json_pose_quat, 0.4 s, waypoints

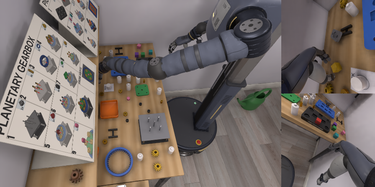R 201 -221 854, -1 0 -100, 100 1 -1, 96, tips 15 -12 123, 21 106 124, 4 106 125, -13 107 122, -28 104 102. L 720 98 851, 22 30 -93, -80 60 0, 41, tips 15 -19 125, 23 -74 125, 6 -75 125, -10 -41 66, -21 -39 59. Base. Camera 399 740 1710, 3 -56 -83, -99 -10 3
{"right": {"position": [0.201, -0.221, 0.854], "rotation": [0.002, -0.705, -0.710, 0.002], "gripper": 0.096, "thumb": [0.015, -0.012, 0.123], "index": [0.021, 0.106, 0.124], "middle": [0.004, 0.106, 0.125], "ring": [-0.013, 0.107, 0.122], "little": [-0.028, 0.104, 0.102]}, "left": {"position": [0.720, 0.098, 0.851], "rotation": [0.168, -0.437, 0.880, 0.085], "gripper": 0.041, "thumb": [0.015, -0.019, 0.125], "index": [0.023, -0.074, 0.125], "middle": [0.006, -0.075, 0.125], "ring": [-0.010, -0.041, 0.066], "little": [-0.021, -0.039, 0.059]}, "base": [0.000, 0.000, 0.000]}

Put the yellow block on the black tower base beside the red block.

{"left": {"position": [0.720, 0.099, 0.848], "rotation": [0.170, -0.437, 0.879, 0.085], "gripper": 0.039, "thumb": [0.015, -0.021, 0.125], "index": [0.023, -0.072, 0.125], "middle": [0.006, -0.072, 0.125], "ring": [-0.010, -0.041, 0.065]}}
